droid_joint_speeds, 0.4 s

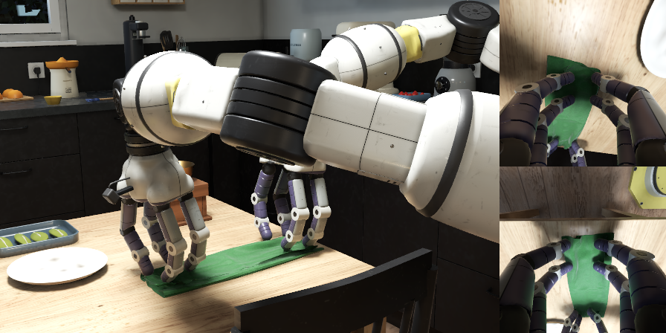R joints 119 11 -117 80 -59 70 84, 771 -13 781, 4 10 -99, -90 44 0, 50, tips 29 -38 234, 29 38 235, -29 38 235, -29 -38 235. L joints 110 23 -113 60 -61 83 21, 898 255 781, -3 -12 -99, 98 -19 0, 36, tips 29 31 235, 29 -30 234, -29 -31 234, -29 30 234. Torso joints 387. Camera 131 1174 1232, 51 -83 -21, -85 -52 -2

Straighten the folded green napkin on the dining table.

[-0.01, 0.00, 0.00, 0.00, -0.01, -0.01, 0.00, 0.75, 0.000, 0.000, 0.000, 0.000, 0.000, 0.000, 0.000, 0.000, 0.000, 0.000, 0.000, 0.000, -0.01, 0.00, 0.00, -0.01, 0.00, -0.01, -0.01, 0.82, 0.000, 0.002, -0.003, 0.000, 0.000, 0.000, 0.000, 0.000, 0.000, 0.000, 0.000, 0.000, 0.000]
